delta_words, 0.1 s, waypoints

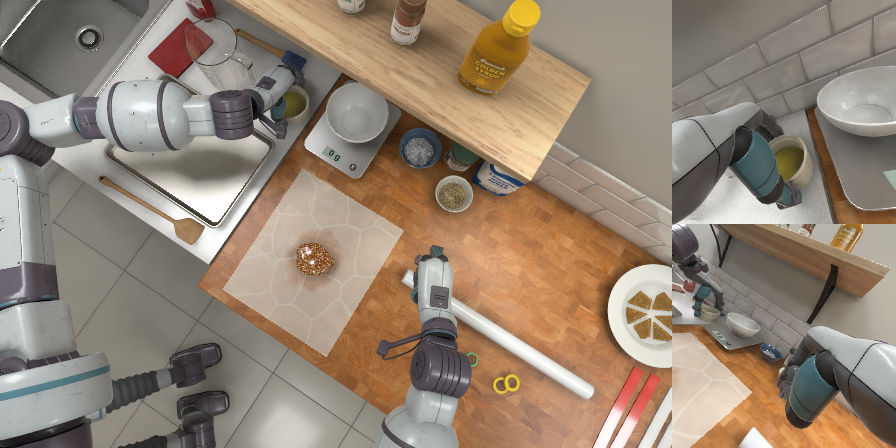R 185 953 60, 1 91 41, 19 -40 90, 0, tips 30 54 100, 26 59 153, 8 55 93. L -113 1050 465, 17 98 6, -33 12 -94, 81, tips 21 -5 153, 30 -107 155, 6 -105 154. Camera 1988, 0 99 15, 100 0 0

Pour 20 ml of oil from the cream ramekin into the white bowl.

R left 1 up 1t500501500i500501500m500500500 L left 1 up 12 near 1 tipaway 0 close 15t501482500i499512500m501505500
